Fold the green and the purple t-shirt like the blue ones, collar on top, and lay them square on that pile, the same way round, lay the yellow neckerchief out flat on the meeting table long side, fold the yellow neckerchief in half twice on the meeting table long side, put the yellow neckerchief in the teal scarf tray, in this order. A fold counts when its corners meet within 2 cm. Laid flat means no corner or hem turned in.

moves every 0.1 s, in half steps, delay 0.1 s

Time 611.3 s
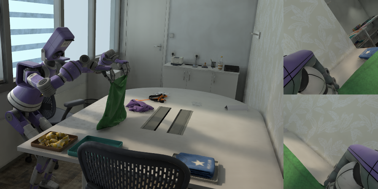C515 R456598720547588504588453506000t512540626i519549625m505550626r487547622e358608680 L475598783537588472429547553000t516458626i523449626m505450626r488453622e408606867

R558448480499496487500 L555444485493504490500
R561448480501498488500 L558444484493504490500
R562446482502496487500 L560446484494504488500
R560446484500496486500 L562448482494504488500
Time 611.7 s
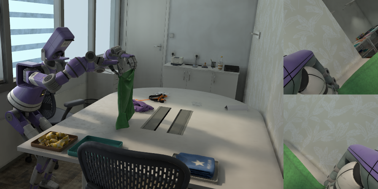C515 R468588716553584506584446509000t512539626i519549625m505550626r487547622e365603686 L486587780542584466434554552000t516458626i523449626m505450626r488453622e411601858

R563448483500496486500 L563450483491504489500
R562454485502496487500 L562452488491504489500
R552462488501498488500 L553462491494502491500
R539470491500498493500 L540472492496502492500
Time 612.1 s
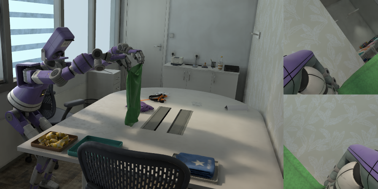C515 R483576713561578510578438511000t512539626i519548625m505550626r487547622e373595696 L502574776547578459441562551000t516458626i523449626m505450626r488453622e414594844

R518482496501500496500 L522484496
R506494499
hold
hold
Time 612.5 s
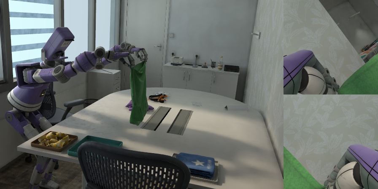C515 R487572712563577510576436511000t512539626i519548625m505550626r487547622e376591702 L506572775548577458443564551000t516458626i523449626m505450626r488453622e414589837

hold
R500500500
hold
hold
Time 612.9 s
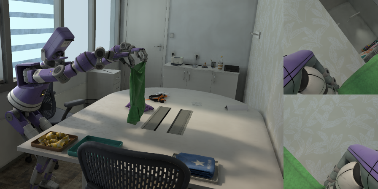C515 R487573712563577510576436511000t512539626i519548625m505550626r487547622e376591702 L506572775548577458443564551000t516458626i523449626m505450626r488453622e414590837

hold
hold
hold
hold
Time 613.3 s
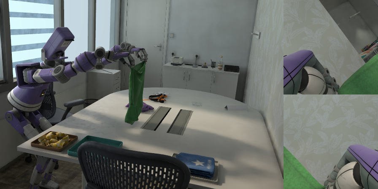C515 R487573712563577510576436511000t512539626i519548625m505550626r487547622e376591702 L506572775548577458443564551000t516458626i523449626m505450626r488453622e414590837

hold
hold
hold
hold
